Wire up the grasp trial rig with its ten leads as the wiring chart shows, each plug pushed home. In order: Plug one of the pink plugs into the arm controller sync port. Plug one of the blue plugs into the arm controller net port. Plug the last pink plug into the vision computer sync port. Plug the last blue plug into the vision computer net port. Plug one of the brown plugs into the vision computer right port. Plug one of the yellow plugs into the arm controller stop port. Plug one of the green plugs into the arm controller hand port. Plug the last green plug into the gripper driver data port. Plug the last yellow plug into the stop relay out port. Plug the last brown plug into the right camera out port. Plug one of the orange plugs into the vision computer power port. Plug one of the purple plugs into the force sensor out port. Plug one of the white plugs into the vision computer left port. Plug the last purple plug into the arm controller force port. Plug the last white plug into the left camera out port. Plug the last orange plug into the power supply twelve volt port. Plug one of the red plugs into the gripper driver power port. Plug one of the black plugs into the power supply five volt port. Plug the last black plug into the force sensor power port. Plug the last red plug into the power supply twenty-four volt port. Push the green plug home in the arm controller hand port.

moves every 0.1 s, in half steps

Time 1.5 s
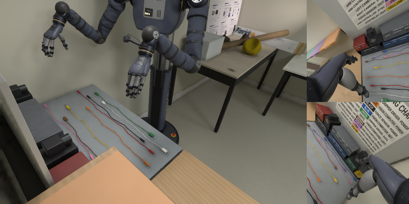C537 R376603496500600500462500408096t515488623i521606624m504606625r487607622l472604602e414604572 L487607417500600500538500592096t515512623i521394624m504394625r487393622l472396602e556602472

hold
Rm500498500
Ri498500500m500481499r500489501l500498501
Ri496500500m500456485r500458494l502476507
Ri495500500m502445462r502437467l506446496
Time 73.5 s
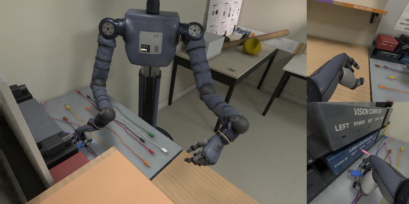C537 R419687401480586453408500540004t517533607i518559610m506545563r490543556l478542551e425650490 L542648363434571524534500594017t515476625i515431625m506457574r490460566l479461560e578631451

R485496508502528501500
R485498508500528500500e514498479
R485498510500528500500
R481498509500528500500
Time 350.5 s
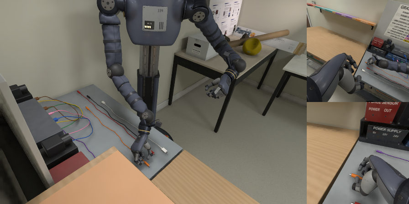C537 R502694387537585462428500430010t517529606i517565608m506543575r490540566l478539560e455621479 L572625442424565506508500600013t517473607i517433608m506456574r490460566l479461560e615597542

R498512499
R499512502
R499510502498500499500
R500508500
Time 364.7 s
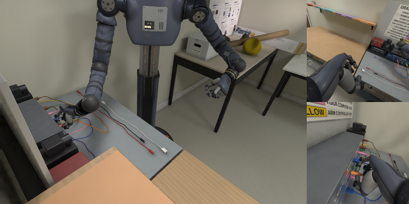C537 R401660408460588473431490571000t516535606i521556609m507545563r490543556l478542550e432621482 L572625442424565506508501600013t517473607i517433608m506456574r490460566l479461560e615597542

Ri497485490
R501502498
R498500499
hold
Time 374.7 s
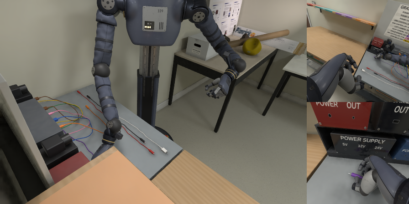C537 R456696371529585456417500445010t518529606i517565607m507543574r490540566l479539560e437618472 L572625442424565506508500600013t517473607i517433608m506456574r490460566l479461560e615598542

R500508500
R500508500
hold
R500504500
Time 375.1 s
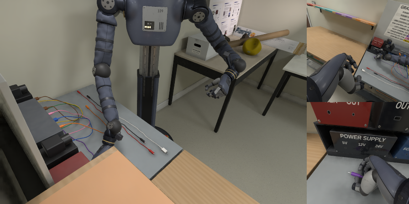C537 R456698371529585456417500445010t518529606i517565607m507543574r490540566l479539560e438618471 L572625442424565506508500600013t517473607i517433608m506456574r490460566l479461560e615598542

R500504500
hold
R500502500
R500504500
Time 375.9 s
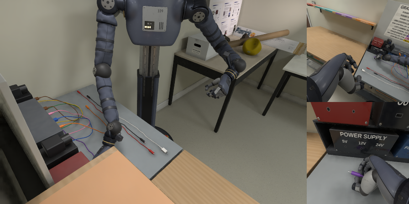C537 R456699371529585456417500445010t518529606i517565607m507543574r490540566l479539560e439618471 L572625442424565506508500600013t517473607i517433608m506456574r490460566l479461560e615598542

hold
R499502502
R499502502
hold
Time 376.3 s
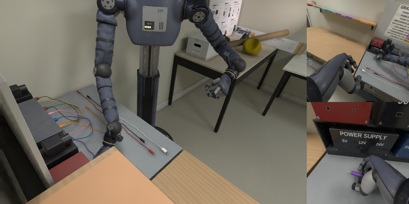C537 R456699371529585456417500445010t518529606i517565607m507543574r490540566l479539560e439618470 L572625442424565506508500600013t517473607i517433608m506456574r490460566l479461560e615598542

hold
hold
Rt499500500
Rt499505500i500496500
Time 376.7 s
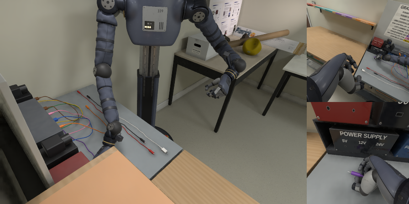C537 R456699371529585456417500445010t518529606i518565607m507543574r490540566l479539560e439618470 L572625442424565506508500600013t517473607i517433608m506456574r490460566l479461560e615598542

R500504500
Rt500504500i501496500
R498502501i501496500
Ri500496500
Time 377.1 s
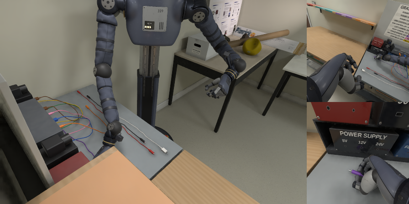C537 R456700371529585456417500445003t518534606i519560607m507543574r490540566l479539560e439618470 L572625442424565506508501600013t517473607i517433608m506456574r490460566l479461560e615598542

R498502499t499501500i500496500
Rt499502500i500496500
Rt499500500i500499500
Rt500503498i501496498m500500498r500500498l500500498
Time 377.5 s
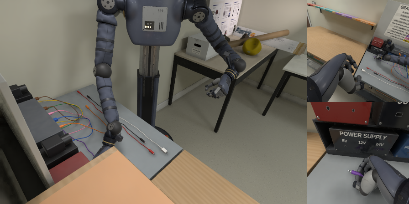C537 R456699371529585456417500445001t518534606i518558608m507543574r490540566l479539560e439618470 L572625442424565506508501600013t517473607i517433608m506456574r490460566l479461560e615598542

Rt500505497i501495497m500500497r500500497l501500497
Rm500500497
R500498500m500500497r500500497l501501497
R500494500m500500497r500500497
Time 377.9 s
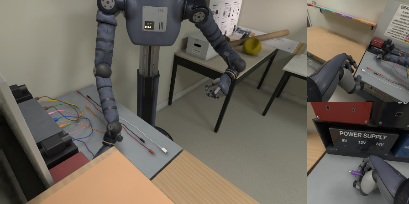C537 R456699371529585456417500445000t518535605i519557607m507543570r490540562l479540556e439618471 L572625442424565506508500600013t517473607i517433608m506456574r490460566l479461560e615598542

R501486498t500503499i500497499m500500497l500500498
R503478497501498498500t500501500i500498500m500500497r500500497l500500498
R506474493499498498500r500501498
R516472486497498497500m500501499l500501499
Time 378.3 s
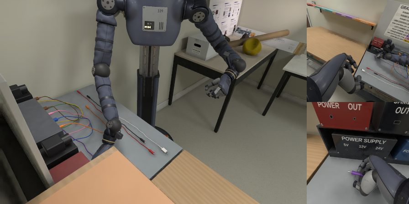C537 R457695370530584456417500444001t518535606i518557608m507543567r490541559l479540554e437618472 L572625442424565506508500600013t517473607i517433608m506456574r490460566l479461560e615598542

R524474480497496497500l500501500
R530478475497494497500t500502499r500501501l500500501
R530482473495494496500
R530484473495494496500
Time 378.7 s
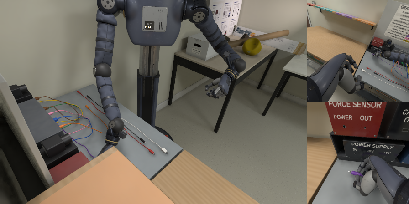C537 R463690364534582454419501441001t517534606i518557608m507544567r490542560l479540554e439617469 L572625442424565506508500600013t517473607i517433608m506456574r490460566l479461560e615598542

R530484473495494496500
R532482474495494496500
R532482474495494496500
R530484475495494496500
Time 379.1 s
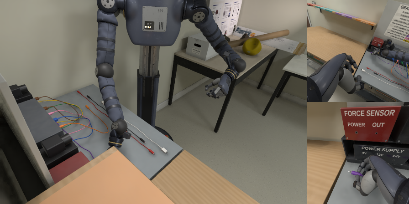C537 R470686359538579453422500437001t517534606i518557608m507544567r490542560l479540554e443615465 L572625442424565506508500600013t517473607i517433608m506456574r490460566l479461560e615598542

R529484477495494495500
R529482477495494495500
R529482477497496497500
R532480475495496496500
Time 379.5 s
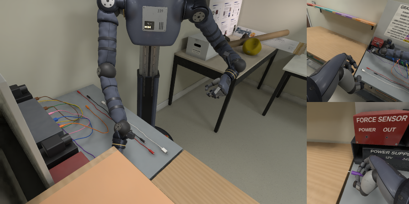C537 R477682353543577452425501434001t517534606i518557608m507544567r490542560l479540554e447613461 L572625442424565506508500600013t517473607i517433608m506456574r490460566l479461560e615598542

R532480475495494496500
R531476477495494495500
R530474481495494495500
R529472485495494495500
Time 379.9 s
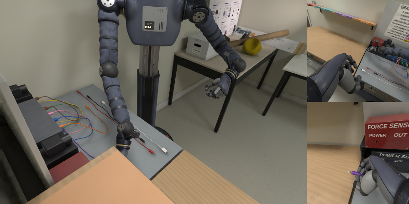C537 R484677349548573451428501431001t517534606i518557608m507544567r490542560l479540554e451611457 L572625442424565506508500600013t517473607i517433608m506456574r490460566l479461560e615598543

R528470489495494495500
R525468490493494494500e495496495
R524468490493496494500
R524466490495496495500
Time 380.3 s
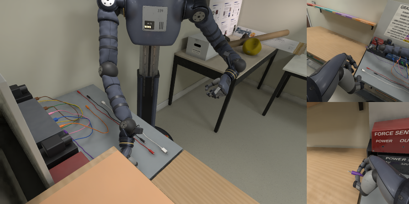C537 R490670346553569450431501428001t517534606i518557608m507544567r490542560l479540554e450610457 L572625442424565506508500600013t517473607i517433608m506456574r490460566l479461560e615597542

R527464493495494495500
R525464492495494495500
R523468492495496495500
R523466492493496494500
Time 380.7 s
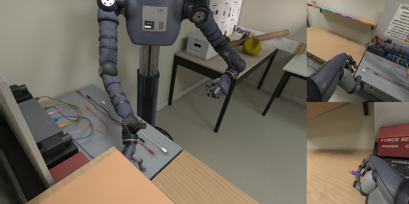C537 R496662345557565450433501425001t517534606i518557608m507544567r490542560l479540554e450609456 L572625442424565506508500600013t517473607i517433608m506456574r490460566l479461560e615597542

R525466492493494494500
R525466492495494495500
R524466494495494495500
R526466497495496495500
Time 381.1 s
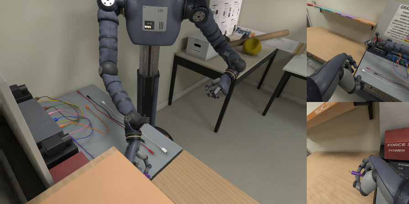C537 R502655343562560450437501423001t517534606i518557608m507544567r490542560l479540554e450609456 L572625442424565506508500600013t517473607i517433608m506456574r490460566l479461560e615597542

R526468497495496495500e495498495
R525466499493494494500
R523468500496494493500
R526466503496494493500
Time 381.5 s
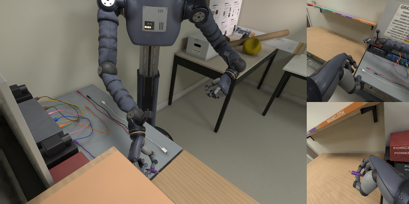C537 R507647343567555450440501420001t517534606i518557608m507544567r490542560l479540554e450609455 L572625442424565506508500600013t517473607i517433608m506456574r490460566l479461560e615598542

R526464505495494495500
R525466507495494495500
R523466508495494495500
R524468511496494493500
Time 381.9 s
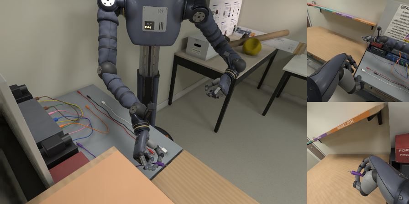C537 R513639345571551451443500418001t517534606i518557608m507544567r490542560l479540554e449609455 L572625442424565506508500600013t517473607i517433608m506456574r490460566l479461560e615598542

R524468511498492493500
R523466513497492495500
R521464514495494495500
R523468515495494495500e492500500
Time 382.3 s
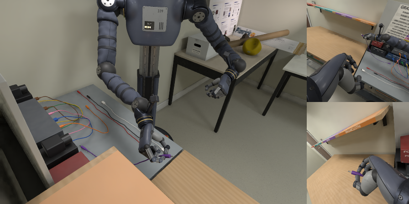C537 R518632348576546454448501415001t517534606i518557608m507544567r490542560l479540554e448610456 L572625442424565506508500600013t517473607i517433608m506456574r490460566l479461560e615598542

R523468513496494493500
R524466511498494493500
R523468513497494495500
R523466513495492495500
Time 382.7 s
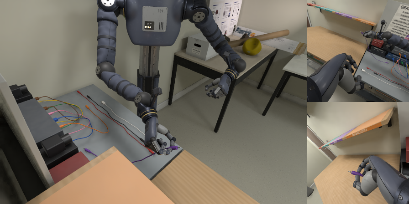C537 R524625350580542456451501413001t517534606i518557608m507544567r490542560l479540554e447609456 L572625442424565506508500600013t517473607i517433608m506456574r490460566l479461560e615598542

R524468517497492495500
R522468517497494495500
R522470518497494495500
R521470522497494495500
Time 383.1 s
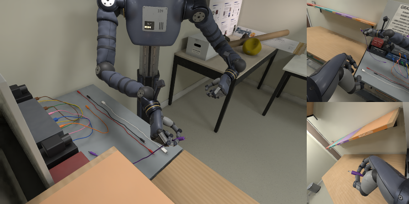C537 R529618355583538459456500410001t517534606i518557608m507544567r490542560l479540554e447609456 L572625442424565506508500600013t517473607i517433608m506456574r490460566l479461560e615598542

R520470524497494495500
R520472524497492495500e492498498
R523472523497492495500
R520472524499494496500
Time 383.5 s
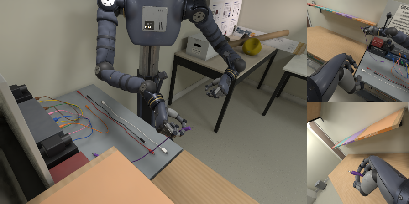C537 R534611360587534463461500408001t517534606i518557608m507544567r490542560l479540554e446610456 L572625442424565506508500600013t517473607i517433608m506456574r490460566l479461560e615597542

R517472528499494498500
R517470529499494498500
R517472528499494496500
R515476523499494498500
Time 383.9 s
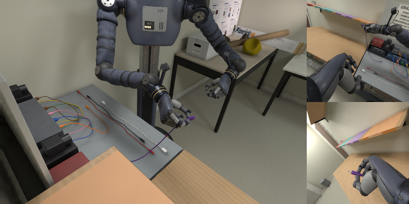C537 R538605366589532466464500407001t517534606i518557608m507544567r490542560l479540554e445610457 L572625442424565506508500600013t517473607i517433608m506456574r490460566l479461560e615598542

R511482520499494498500
R508488515
R506492510e497498497
R503494505
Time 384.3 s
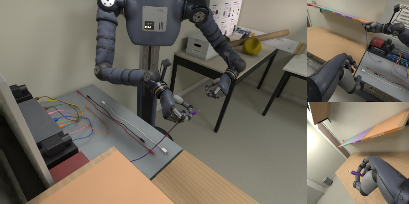C537 R539603369590531468466500406001t517534606i518557608m507544567r490542560l479540554e445610457 L572625442424565506508500600013t517473607i517433608m506456574r490460566l479461560e615598542

hold
hold
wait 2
R498506501502502501500
R494512500503506503500
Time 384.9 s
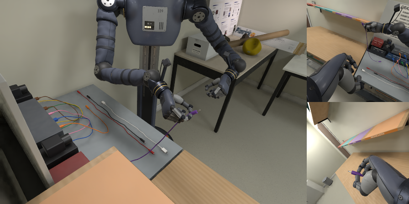C537 R539603369589531468466501406001t517534606i518557608m507544567r490542560l479540554e445610457 L572625442424565506508500600013t517473607i517433608m506456574r490460566l479461560e615598542

R489518501505512504500
R487522501507516504500
R485528502509520506500
R482530499509524506500
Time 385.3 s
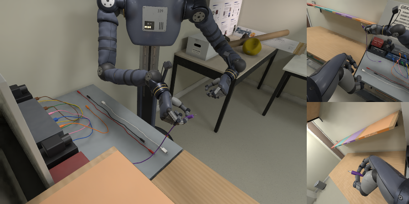C537 R536608369584536460455504411001t517534606i518557608m507544567r490542560l479540554e448613461 L572625442424565506508500600013t517473607i517433608m506456574r490460566l479461560e615598542

R480532499511526507500t501503499i501497498m500500501
R480534499511524507500e525508515
R480534499511524507500e515502504
R481536501512526508500e511498497
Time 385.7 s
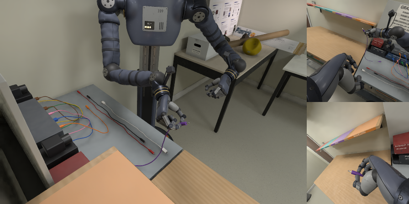C537 R531616368573544448439508421001t518535606i519557607m507544567r490542560l479540554e453615465 L572625442424565506508500600013t517473607i517433608m506456574r490460566l479461560e615598542

R481534501512526509500t500502500
R482534499510524509500i500497499e514494494
R481536501511524505500e506490485
R477534500511526505500t501503499i500498499e505488483
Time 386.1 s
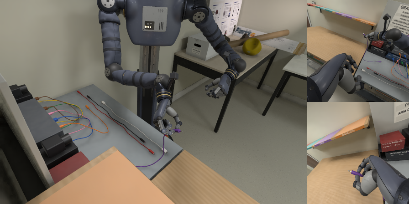C537 R527624368560552439425510435001t518534607i519557608m507544567r490542560l479540554e456614463 L573625442424565506508501600013t517473607i517433608m506456574r490460566l479461560e615597542

R473532499514526504500e505488483
R471534500514524502500e503488482
R471532500514524502500e500490484
R469532500513524499500
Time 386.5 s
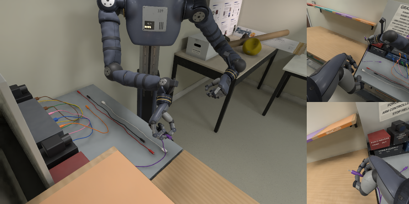C537 R520631368547559435414514451001t518535607i518557608m507544567r490542560l479540554e456612460 L572625442424565506508500600013t517473607i517433608m506456574r490460566l479461560e615598542

R469530500513524497500e503494490
R466528501514524495500e498488485
R463526500514524495500
R463528500514524495500
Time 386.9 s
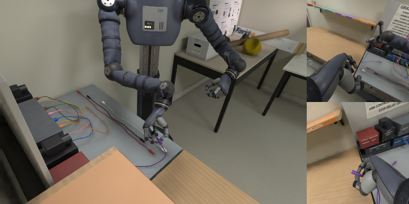C537 R512638367536565433407521470001t518535607i518557608m507544567r490542560l479540554e457610458 L572625442424565506508500600013t517473607i517433608m506456574r490460566l479461560e615597543

R464528503512524495500e500496492
R465528505512524495500t500503498e492492485
R464528503514522495500
R463528500514522495500
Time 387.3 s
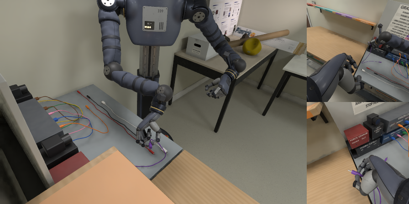C537 R504644368527570434404526489001t518535606i518557608m507544567r490542560l479540554e457609456 L572625442424565506508500600013t517473607i517433608m506456574r490460566l479461560e615598542

R461526500512524495500
R461524500510524492500
R459522499508524492500
R456520500506524491500
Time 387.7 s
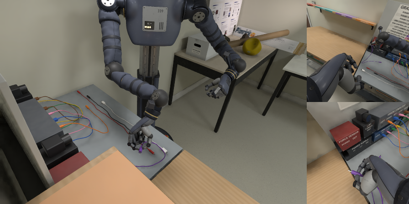C537 R495650368519574435406532508001t518535606i518557608m507544567r490542560l479540554e458609456 L572625442424565506508500600013t517473607i517433608m506456574r490460566l479461560e615598542

R455520498506524491500e491498495
R455518496505526491500
R455516496503526490500
R454516500503524488500
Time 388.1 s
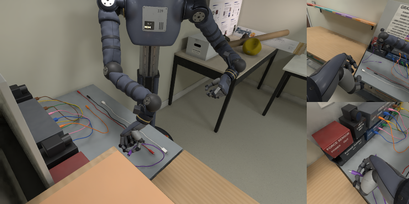C537 R485654367512575435411538527001t518535606i518557608m507544567r490542560l479540554e456609456 L572625442424565506508500600013t517473607i517433608m506456574r490460566l479461560e615598542

R452514499503524488500
R453512497503524488500
R454510496503524490500
R454510494501522490500
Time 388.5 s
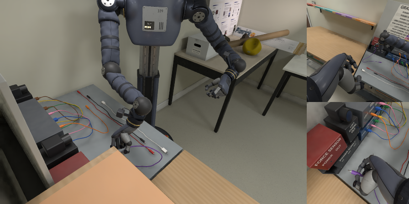C537 R474657367506576435421544543001t518535606i518557608m507544567r490542560l479540554e454609456 L572625442424565506508500600013t517473607i517433608m506456574r490460566l479461560e615598542

R457510492501520490500
R455510490502520492500
R456508486502516494500
R459508485503512497500
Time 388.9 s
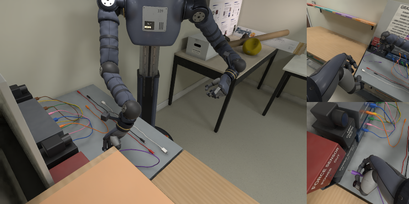C537 R464659364502576435431548554001t518535606i518557608m507544567r490542560l479540554e452608454 L572625442424565506508500600013t517473607i517433608m506456574r490460566l479461560e615598542

R463506484502510499500
R469502483501508498500
R478502490
R485502494500502500500
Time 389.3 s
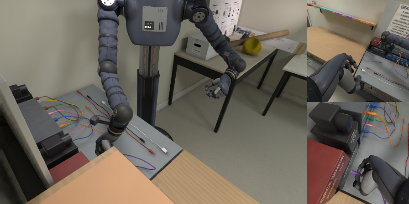C537 R457660361499577436435549559001t518535606i518557608m507544567r490542560l479540554e450606451 L572625442424565506508500600013t517473607i517433608m506456574r490460566l479461560e615598542

R492500498
hold
hold
hold
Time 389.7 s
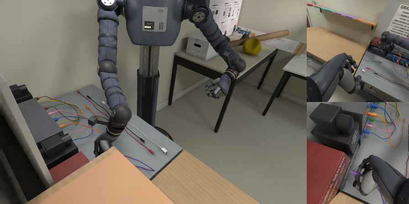C537 R457660361499577436436549559001t518535606i518557608m507544567r490542560l479540554e450606451 L572625442424565506508500600013t517473607i517433608m506456574r490460566l479461560e615598542

hold
hold
R498500499502500499500
R496498499505500497500
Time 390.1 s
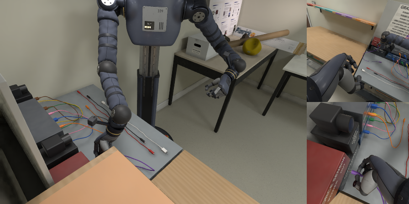C537 R456660361499577437436548560001t518535606i518557608m507544567r490542560l479540554e450605451 L572625442424565506508500600013t517473607i517433608m506456574r490460566l479461560e615598542

R494496498505500495500
R492498498508500494500
R493496496508498494500
R495494496506498493500
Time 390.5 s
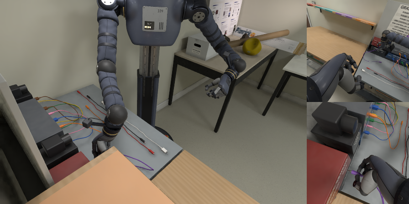C537 R455660360503581441438548562001t518535606i518557608m507544567r490542560l479540554e450604449 L572625442424565506508500600013t517473607i517433608m506456574r490460566l479461560e615598542

R496496499506500493500
R496498499505500495500
hold
hold
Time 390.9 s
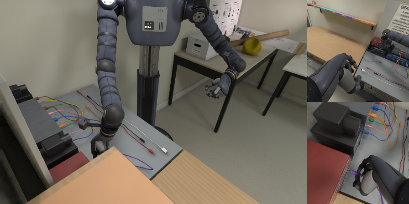C537 R455660360505582443439548563001t518535606i518557608m507544567r490542560l479540554e449603448 L572625442424565506508500600013t517473607i517433608m506456574r490460566l479461560e615598542

hold
hold
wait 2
R501500498
hold
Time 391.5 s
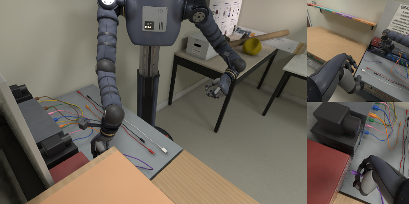C537 R455660360505582443439548563001t518535606i518557608m507544567r490542560l479540554e449602447 L572625442424565506508500600013t517473607i517433608m506456574r490460566l479461560e615598542

R501498498
hold
hold
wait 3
R498500499
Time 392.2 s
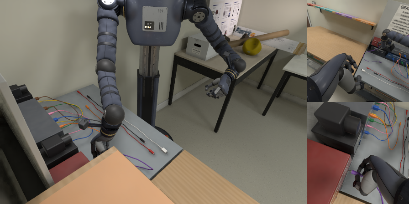C537 R455659360505582443439548563001t518535606i518557608m507544567r490542560l479540554e450602447 L572625442424565506508500600013t517473607i517433608m506456574r490460566l479461560e615598542

R496502499
R497500497
R497500497
R497500497
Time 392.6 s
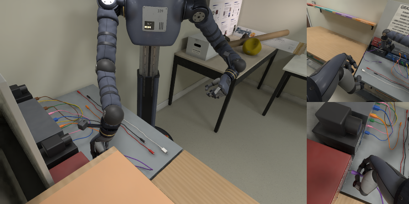C537 R454659359505582443439548563001t518535606i518557608m507544567r490542560l479540554e449602447 L572625442424565506508500600013t517473607i517433608m506456574r490460566l479461560e615598542

R497500497
hold
R497500497
hold
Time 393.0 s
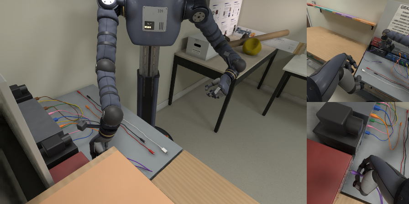C537 R454660359505582443439548563000t518535606i518557608m507544567r490542560l479540554e449601446 L572625442424565506508500600013t517473607i517433608m506456574r490460566l479461560e615598542

R497500497
R495500496
R495500496
R495500496t500503499
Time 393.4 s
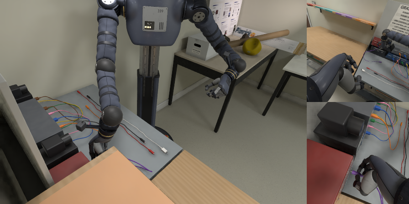C537 R453660358505582443439548563000t517535606i518557608m507544567r490542560l479540554e449601446 L573625442424565506508501600013t517473607i517433608m506456574r490460566l479461560e615598543

R495498496i501496499m500500499r500500499l500500499
R493498496t500504498m500500498r499500498l500501499
R493500494i501495498m500500497r499501497l500501498
Rt501505498
